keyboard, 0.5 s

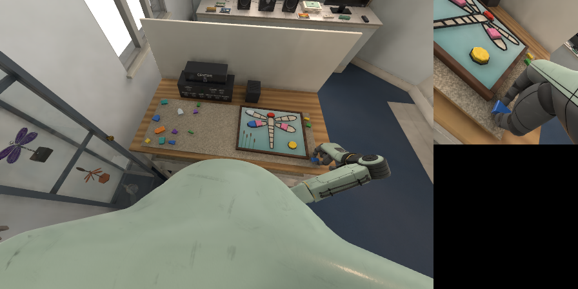R 530 715 291, 0 100 0, 0 0 100, 6, tips 20 38 148, 21 74 150, 8 52 87, -13 48 76. Camera 746, 0 88 47, 100 0 0

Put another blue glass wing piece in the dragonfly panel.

> r25 x6 thumb -1 -5 2 index -1 7 2 middle 0 1 -5 ring 0 1 -4
